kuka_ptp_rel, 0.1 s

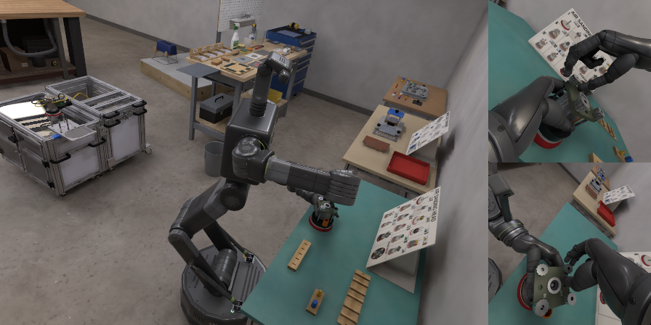R joints 101 20 -119 104 -100 27 -158, 409 51 947, 0 0 -100, 35 94 0, 26, tips 15 26 125, 24 68 126, 7 68 125, -10 40 66, -22 39 59. L joints -15 10 -19 110 69 -14 22, 388 16 895, 33 -94 -9, -94 -33 2, 58, tips -2 -10 125, 29 -86 128, 2 -78 133, -13 -118 118, -30 -109 99. Torso joints 347. Base. Camera 105 -1127 1840, -9 82 -56, 97 21 14

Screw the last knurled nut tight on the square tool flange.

R: PTP_REL {A1 0.10, A2 -0.19, A3 0.03, A4 -0.03, A5 0.01, A6 0.19, A7 -0.04}
R: GRIP(27.0)
L: PTP_REL {A1 0.01, A2 0.04, A3 -0.02, A4 -0.02, A5 0.07, A6 0.04, A7 -0.03}
L: GRIP(42.1)
